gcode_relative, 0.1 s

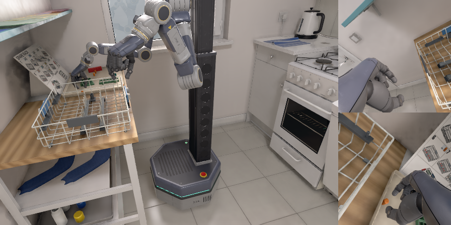R 587 -145 874, -1 0 -100, 100 -1 -1, 14, tips 15 26 124, 15 67 125, 6 43 74, -10 40 66, -22 39 59. L 344 421 1097, 17 0 -98, -95 -26 -17, 17, tips 15 -24 124, 15 -69 125, 6 -43 75, -10 -41 66, -21 -40 59. Base. Camera 339 1112 1328, -19 -85 -50, -97 25 -6

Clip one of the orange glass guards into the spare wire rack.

T1 G91 G1 X0.0 Y0.0 Z0.0 A0.0 B0.0 C0.0 S16.6
T1 M100 (thumb) 0.0 -3.2 0.8
T1 M100 (index) -0.1 3.0 0.5
T1 M100 (middle) 0.0 0.5 1.7
T1 M100 (ring) 0.0 0.0 2.3
T1 M100 (little) 0.4 -0.5 1.1
